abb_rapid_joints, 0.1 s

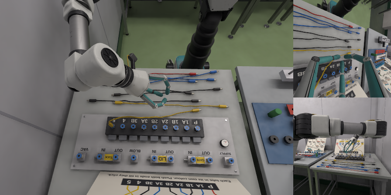R joints 87 73 -86 83 -56 87 126, 505 -316 129, -11 58 -81, 50 73 46, 15, tips 0 -14 200, 12 7 199, -12 7 200. Torso joints 303. Base. Camera 762 -381 654, -43 0 -90, 3 100 -1
MoveAbsJ [86.7,72.8,-86.4,82.7,-55.8,87.2,126.2], vmax, fine, tool0;
g_MoveTo 14.8;
Set_thumb [0.0,-13.6,199.6];
Set_index [11.9,6.9,199.5];
Set_middle [-12.2,6.9,199.6];
Set_torso [302.9];
Set_base [0.0,0.0,0.0];

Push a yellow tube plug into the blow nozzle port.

MoveAbsJ [83.8,73.7,-86.7,87.1,-52.7,79.1,136.7], vmax, fine, tool0;
g_MoveTo 15.0;
Set_thumb [0.0,-14.1,200.2];
Set_index [11.6,6.8,199.3];
Set_middle [-12.7,6.9,199.4];
